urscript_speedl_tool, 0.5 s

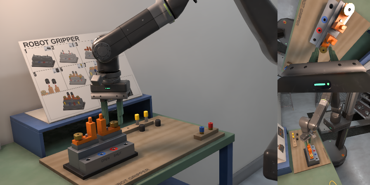R -98 325 957, 0 100 0, -97 1 22, 33. Base. Camera 1308, -2 25 97, 100 6 0

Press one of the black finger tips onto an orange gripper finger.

speedl(in_tool([-0.001, 0.000, 0.000, -0.01, 0.00, -0.92]), a=5)
rq_move(178)
set_base([0.000, 0.000, 0.000])
